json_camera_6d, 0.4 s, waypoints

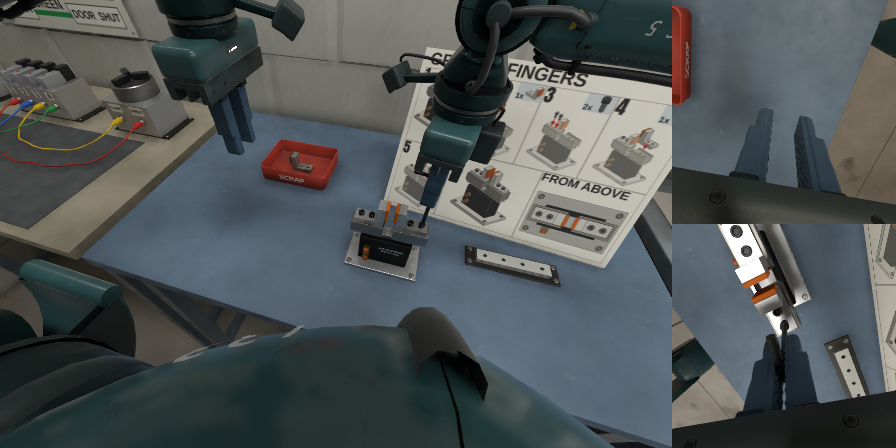R 131 -40 371, 0 65 76, 49 -66 56, 5. L -127 -114 357, 0 64 77, -30 73 -61, 20. Base. Head 17 50. Camera 1281, 0 -64 -76
{"right": {"position": [0.131, -0.040, 0.371], "rotation": [-0.872, -0.375, 0.316, 0.490, -0.665, 0.564], "gripper": 0.005}, "left": {"position": [-0.127, -0.114, 0.357], "rotation": [0.955, 0.229, -0.191, -0.298, 0.732, -0.612], "gripper": 0.020}, "base": [0.000, 0.000, 0.000], "head": [0.297, 0.870]}

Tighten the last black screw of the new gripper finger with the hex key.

{"right": {"position": [0.133, -0.040, 0.375], "rotation": [-0.100, -0.763, 0.639, 0.995, -0.079, 0.061], "gripper": 0.000}, "left": {"position": [-0.127, -0.114, 0.357], "rotation": [0.955, 0.229, -0.191, -0.298, 0.731, -0.614], "gripper": 0.020}, "base": [0.000, 0.000, 0.000], "head": [0.296, 0.870]}
